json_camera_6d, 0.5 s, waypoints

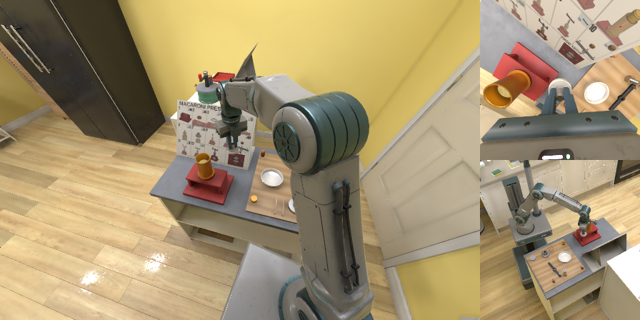R -31 -62 665, 0 67 74, 89 -33 31, 14. Camera 1465, 0 -67 -74
{"arm": {"position": [-0.031, -0.062, 0.665], "rotation": [-0.453, -0.660, 0.599, 0.891, -0.335, 0.305], "gripper": 0.014}}

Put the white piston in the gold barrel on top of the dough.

{"arm": {"position": [-0.147, -0.049, 0.595], "rotation": [-0.453, -0.659, 0.601, 0.891, -0.335, 0.305], "gripper": 0.006}}
